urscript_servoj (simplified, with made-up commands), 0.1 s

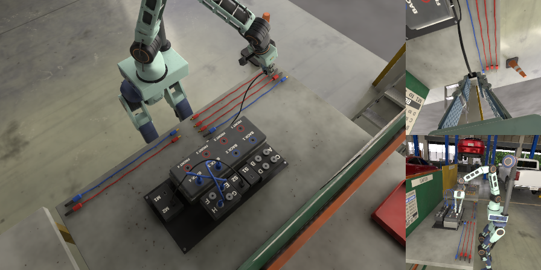R joints -34 15 -4 103 28 52 105, 422 345 306, 1 42 -91, -100 1 0, 21. Torso joints 380. Base. Camera 881 -370 1161, -39 31 -87, 63 78 -1
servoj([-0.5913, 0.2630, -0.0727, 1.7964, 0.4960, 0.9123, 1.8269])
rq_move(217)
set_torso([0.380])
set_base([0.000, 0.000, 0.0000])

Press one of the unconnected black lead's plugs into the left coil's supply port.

servoj([-0.6021, 0.2557, -0.1122, 1.7195, 0.3694, 1.0265, 1.9021])
rq_move(237)
set_base([0.000, 0.000, 0.0001])
